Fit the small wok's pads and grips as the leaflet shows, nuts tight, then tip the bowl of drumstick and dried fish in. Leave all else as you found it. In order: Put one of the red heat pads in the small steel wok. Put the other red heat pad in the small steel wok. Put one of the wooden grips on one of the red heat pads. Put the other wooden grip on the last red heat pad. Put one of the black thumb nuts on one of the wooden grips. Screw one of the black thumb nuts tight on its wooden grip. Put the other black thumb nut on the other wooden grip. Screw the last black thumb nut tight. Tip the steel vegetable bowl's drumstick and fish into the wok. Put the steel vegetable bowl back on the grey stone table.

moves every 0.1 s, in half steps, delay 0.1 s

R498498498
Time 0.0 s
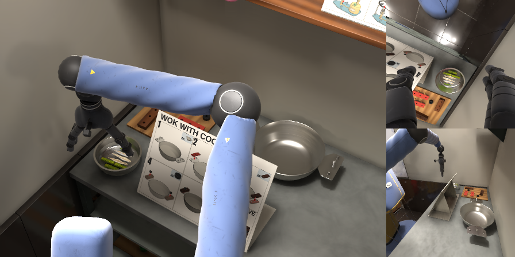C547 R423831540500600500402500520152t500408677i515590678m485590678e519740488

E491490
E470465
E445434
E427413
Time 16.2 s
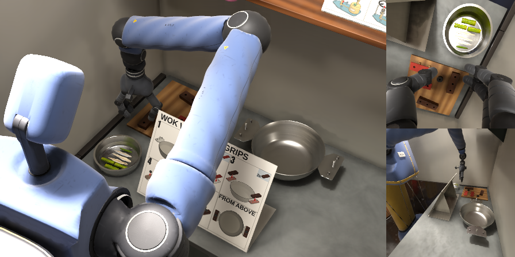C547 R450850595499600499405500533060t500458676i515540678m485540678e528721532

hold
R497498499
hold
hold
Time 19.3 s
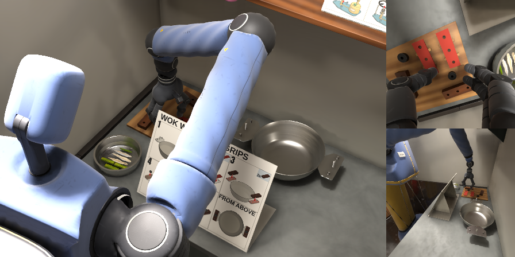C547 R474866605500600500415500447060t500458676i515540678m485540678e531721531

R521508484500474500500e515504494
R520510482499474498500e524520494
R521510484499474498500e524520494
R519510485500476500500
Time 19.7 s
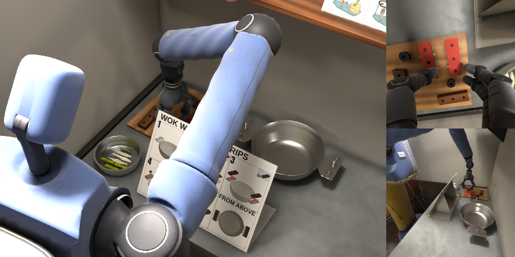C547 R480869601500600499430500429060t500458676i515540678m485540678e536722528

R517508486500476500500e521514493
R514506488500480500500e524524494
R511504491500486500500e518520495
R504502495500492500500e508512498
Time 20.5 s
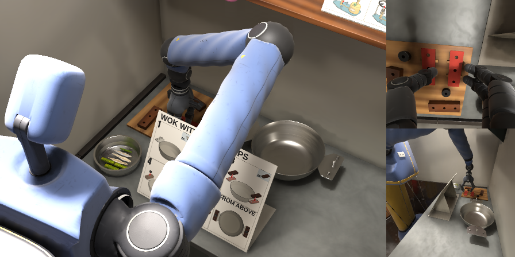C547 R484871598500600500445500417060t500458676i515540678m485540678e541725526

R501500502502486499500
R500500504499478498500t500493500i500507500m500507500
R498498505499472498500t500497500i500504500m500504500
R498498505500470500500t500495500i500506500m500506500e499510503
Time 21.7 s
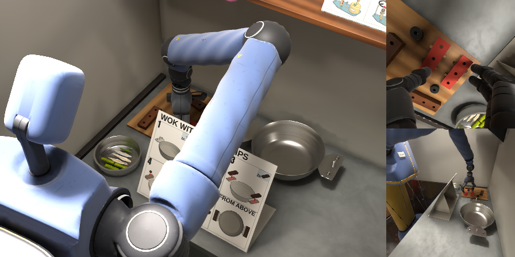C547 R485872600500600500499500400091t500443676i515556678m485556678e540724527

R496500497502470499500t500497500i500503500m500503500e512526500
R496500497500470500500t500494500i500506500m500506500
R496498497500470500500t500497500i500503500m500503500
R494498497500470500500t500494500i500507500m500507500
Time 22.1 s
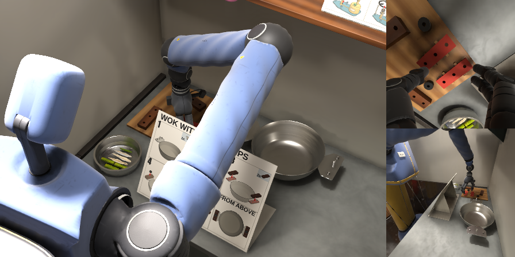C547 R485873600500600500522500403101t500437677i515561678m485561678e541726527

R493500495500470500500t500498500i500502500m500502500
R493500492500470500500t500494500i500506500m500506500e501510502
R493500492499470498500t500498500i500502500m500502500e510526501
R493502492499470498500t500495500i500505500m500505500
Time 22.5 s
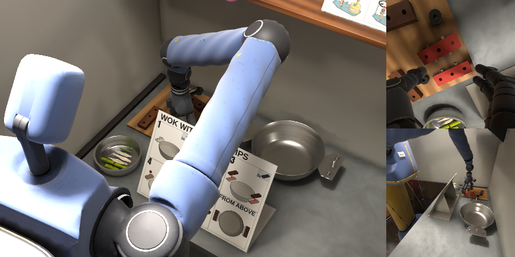C547 R484873599500600500545500410111t500432677i515566678m485566678e540724527

R493500495500470500500
R492500493500468500500
R492498493500468500500
R492498493500470500500e503512501
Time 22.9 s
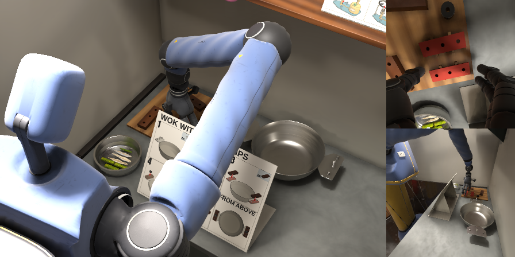C547 R483874597501600500565499424120t500428677i515570678m485570678e539725527

R494500494500472500500e512524498
R495500496500476500500e507520501
R495498496500484500500
R496498497500492500500
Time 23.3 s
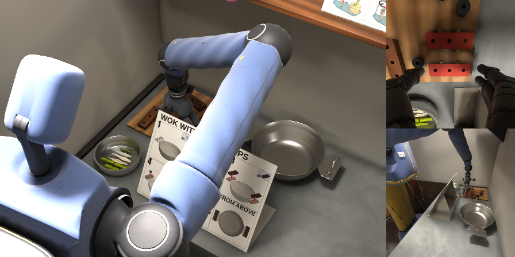C547 R482874596500600500580500441120t500428677i515571678m485571678e541726527

hold
hold
hold
R497500499t500502500i500498500m500498500
R496502497
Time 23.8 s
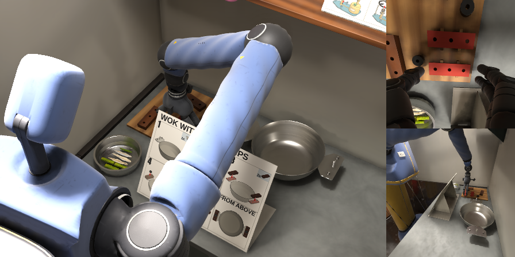C547 R482874596500600500582500442120t500428677i515570678m485570678e541726527

R495504498500498500500
R495506498
R495508498
R495510498
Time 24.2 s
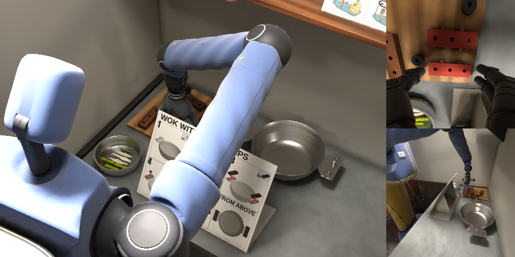C547 R481875596500600500582500443117t500430677i515569678m485569678e540727527

R497510499
R497508499
R497506499
R497506499
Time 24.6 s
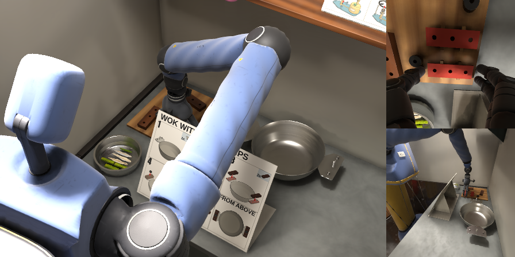C547 R481878596500600500582500443117t500430677i515569678m485569678e540730528

R497506499
hold
R497500499
hold
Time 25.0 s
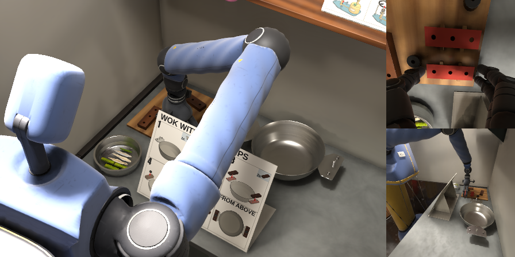C547 R481879596500600500582500443117t500430677i515569678m485569678e540730528

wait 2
Rt500507500i500492500m500492500
Rt500511500i500488500m500488500
Ri500488500m500488500
Rt500498500i500499500m500499500
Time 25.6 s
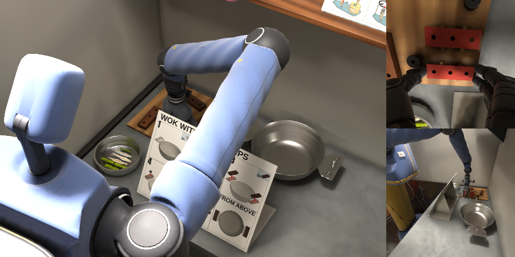C547 R481880596500600500582500443106t500434677i515563678m485563678e540730528

Rt500502501i500498501m500498501
Rt500508501i500495501m500495501
Rt500510501i500494501m500494501
Rt500511500i500491500m500491500
Rt500511500
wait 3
R498490501
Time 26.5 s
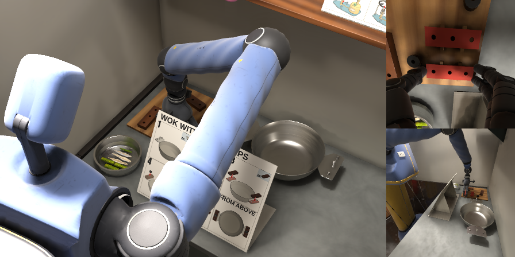C547 R481879596500600500582500443105t500434677i515561678m485561678e540730528

R498482501
R500474500t500512500i500491500m500491500
R502472499t500508500i500492500m500492500
R508470502499506498500t500506500i500493500m500493500
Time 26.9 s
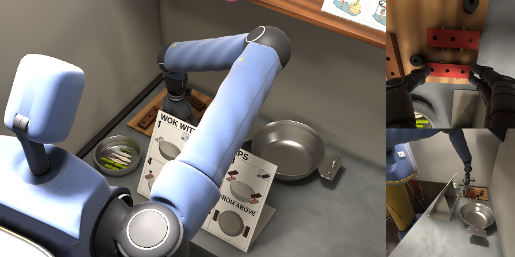C547 R481875596500600500582500443086t500445677i515553678m485553678e541727527

R511474503499512498500t500497500i500503500m500503500
R506484503500510500500i500506500m500506500
hold
hold
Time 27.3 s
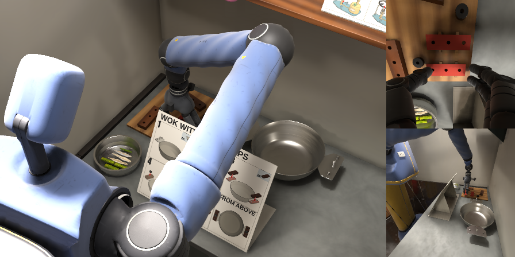C547 R483872597500600500579500438087t500444677i515554678m485554678e542726526

R496498500t500498500i500502500m500502500
R495500498500498500500t500490500i500510500m500510500
R492502498500496500500t500485500i500515500m500515500
R490504499500496500500
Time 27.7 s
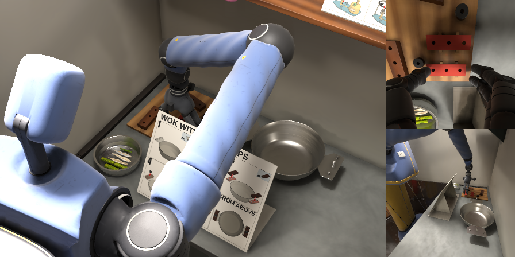C547 R483872597500600500579500439094t500441677i515558678m485558678e542726526

R491506500500494500500
R493506499
R490504499500496500500
R489504497500494500500
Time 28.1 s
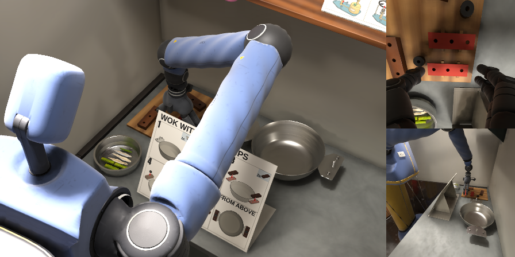C547 R481874597500600500581500442119t500429677i515570678m485570678e540727527

R489504497502494499500
R490504499502496499500
R492502498500496500500
R495502498
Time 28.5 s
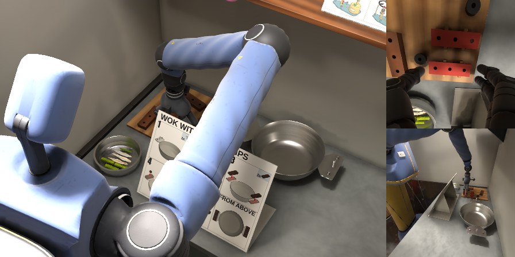C547 R480875597500600500583500445119t500429677i515570678m485570678e539727528

hold
hold
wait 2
R497500499
R497504499
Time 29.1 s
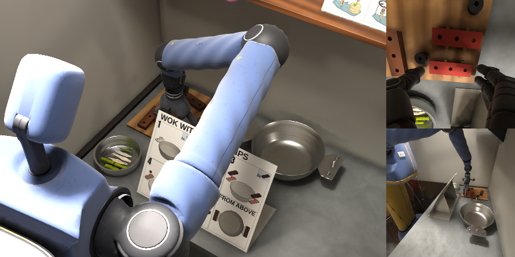C547 R479875597500600500584500446119t500429677i515570678m485570678e539728528

R497508499
R497508499
R499508498
R499508498
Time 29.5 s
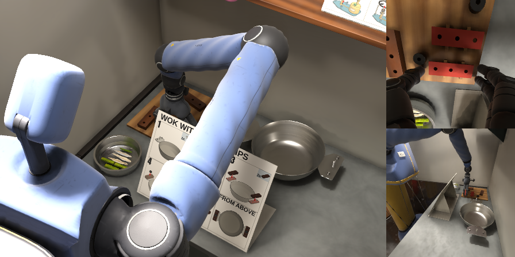C547 R479877597500600500584500446119t500429677i515570678m485570678e539729529

R499508498
R499506498
R497504499
R497502499
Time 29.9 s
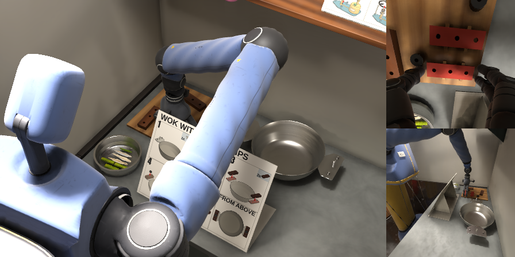C547 R479879597500600500584500446119t500429677i515570678m485570678e539731529

hold
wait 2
Rt500510500i500492500m500492500
Rt500513500i500489500m500489500
Ri500496500m500496500
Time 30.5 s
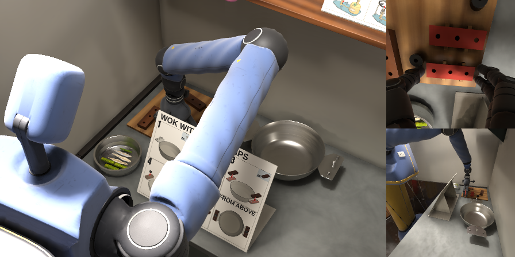C547 R479880597500600500584500446116t500431677i515569678m485569678e539731529

Rt500496500m500501500
Rt500499500i500498500m500499500
Rt500502500i500495500m500495500
hold
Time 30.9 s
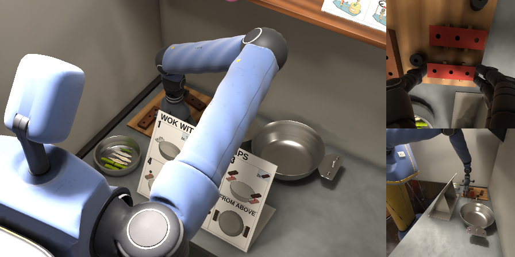C547 R479880597500600500584500446109t500434677i515566678m485566678e539731529

Rt500506500i500493500m500494500
hold
Rm500494501
Rt500506501
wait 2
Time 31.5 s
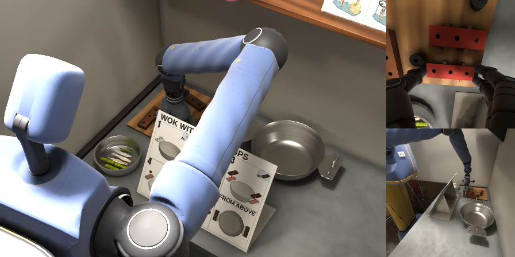C547 R479880597500600500584500446106t500435677i515564678m485563678e539731529

R497492499
R496484497
R498476496
R499470498499500498500
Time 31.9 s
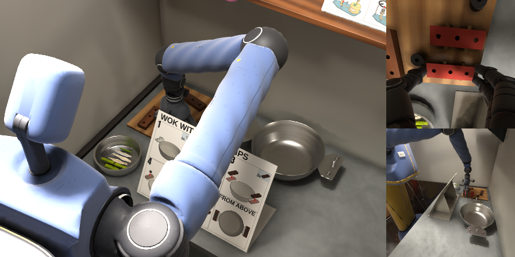C547 R479879597500600500584500446106t500434677i515563678m485563678e539730529

R503468501
R504472503500502500500
R509476504500512500500
R515480506500522500500
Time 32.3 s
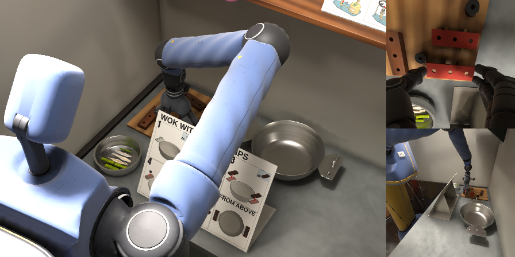C547 R480872597501600500583500444106t500434677i515563678m485563678e540726527

R517484506500526500500
R520488507499526498500
R521490509499526498500
R521490509500526500500
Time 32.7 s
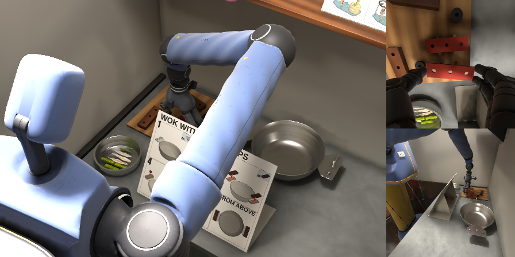C547 R485869599501600500570499429106t500434677i515563678m485563678e543727525

R523490508500526500500
R523490508502526499500e512504493
R523492508502526499500
R522490506500526500500
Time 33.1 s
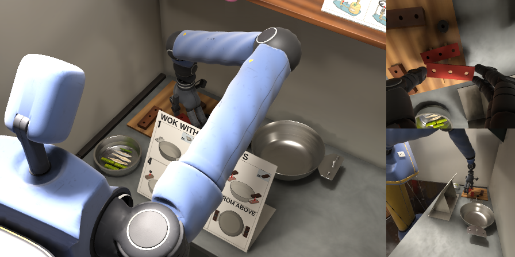C547 R490868600501600500557500418106t500434677i515563678m485563678e546727524

R522490506500526500500
R523490508499526498500
R521490509499526498500
R520488507502526499500
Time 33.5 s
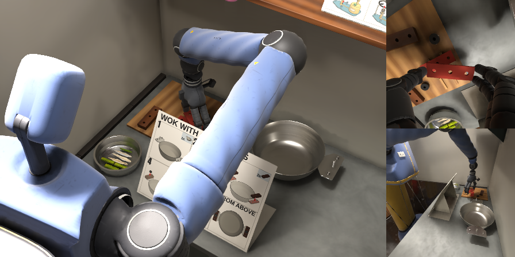C547 R495866602501600499539499408106t500434677i515563678m485563678e549728522

R522488506502526499500
R522488506500526500500
R522488506500526500500
R523488505500526500500
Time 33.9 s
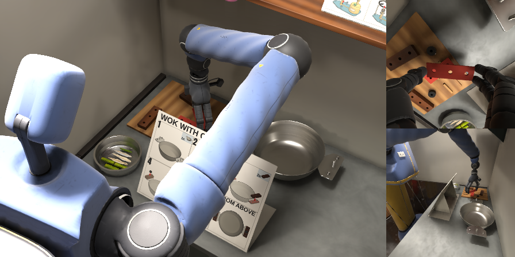C547 R501864604500600500517500401106t500434677i515563678m485563678e553730520

R523486504500526500500
R521486500499526498500
R522486499501526497500
R524484498502526499500
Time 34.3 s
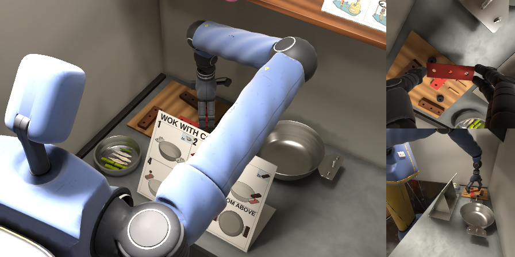C547 R506862605501600499499499400106t500434677i515563678m485563678e555731519

R524484498500528500500e513502491
R521484497500528500500e507502496
R521484500500526500500
R522484499500526500500
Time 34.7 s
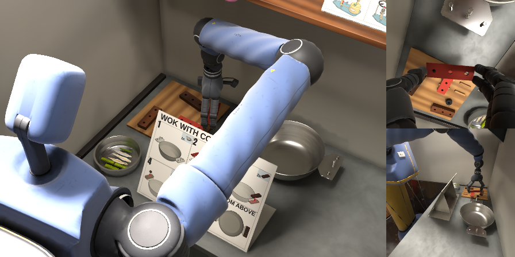C547 R512859605501600500478500402106t500434677i515563678m485563678e559730516

R523484496499526498500
R524482498500526500500
R522484499500526500500
R521486497500524500500
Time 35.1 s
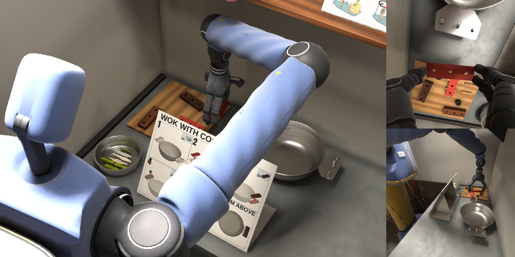C547 R518855605500600500456500410106t500434677i515563678m485563678e563731512

R517488498499520498500
R511490499499514498500
R503494501500508500500
hold
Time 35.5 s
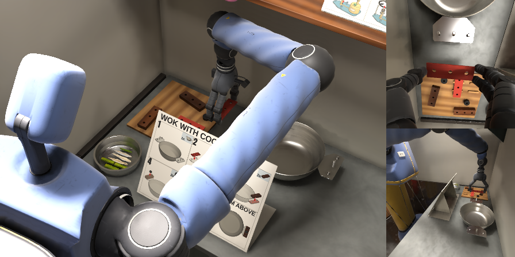C547 R522854604501600499445500416106t500434677i515563678m485563678e564731511

hold
hold
R502496495
R509496491
R517498486
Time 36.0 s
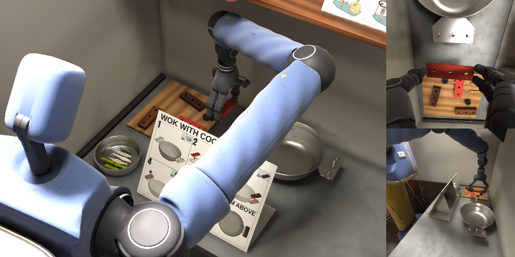C547 R523854604500600499444500417106t500434677i515563678m485563678e565731511

R523498483
R524498482
R523498483
R522498481e515498485
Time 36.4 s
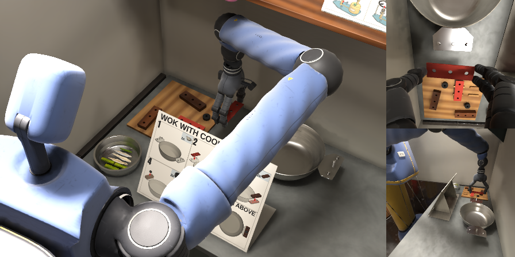C547 R528854601500600499444500417106t500434677i515563678m485563678e569731507

R522498481
R519498485
R512498489
R506496494
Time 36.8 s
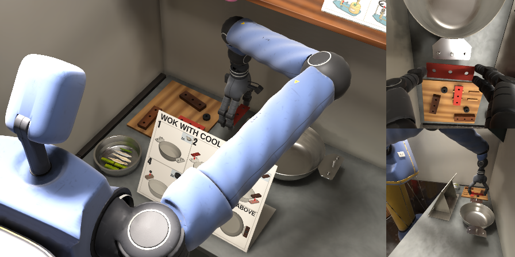C547 R533854597500600499444500417106t500434677i515563678m485563678e573730503

hold
hold
hold
R501498497502498499500
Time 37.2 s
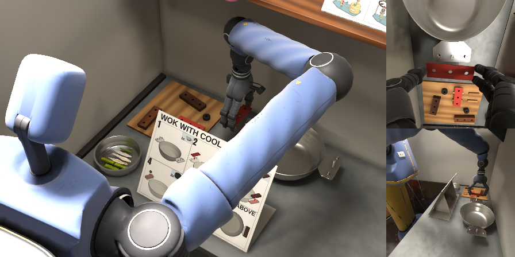C547 R534854597500600499444500417106t500434677i515563678m485563678e573730503

R503498494
R507500492501496502500
R507500492t500507500i500494501m500496500
R508502489500496500500
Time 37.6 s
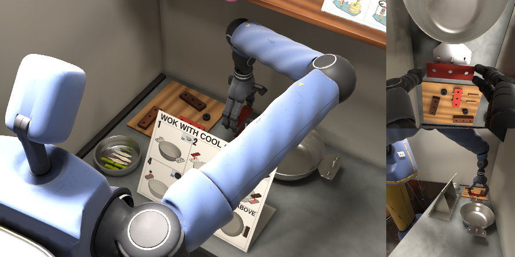C547 R535854596500600500446500416106t500434677i515563678m485563678e575730501

R508502489
R510500490502496499500
R510500490
R509500491501496502500
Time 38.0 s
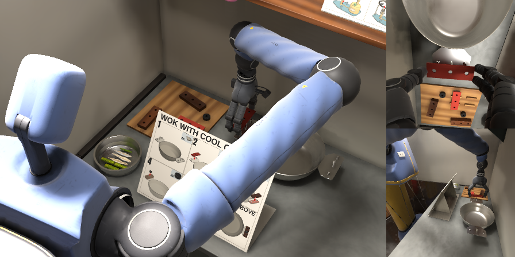C547 R538855593500600501448501414106t500435677i515563678m485563678e577730498

R505502493
R502504495500498500500
R498504496
hold
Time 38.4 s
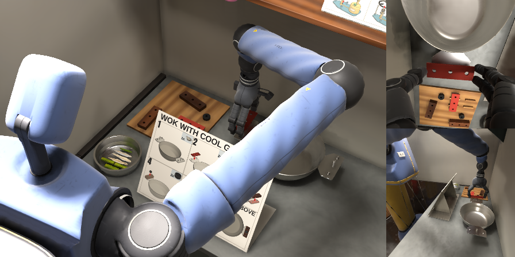C547 R539857592499600501450501413106t500435677i515563678m485563678e578731497

hold
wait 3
R499498498
R501498497
R501498497
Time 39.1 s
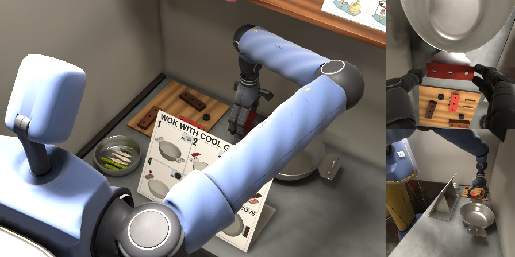C547 R539857592499600501450501413106t500435677i515563678m485563678e579731497

hold
hold
R499500498
hold
R496502497
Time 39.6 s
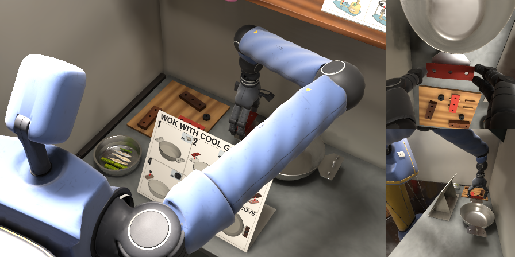C547 R540858592499600501450501413106t500435677i515563678m485563678e579732497

R496502497
R497496499
hold
hold
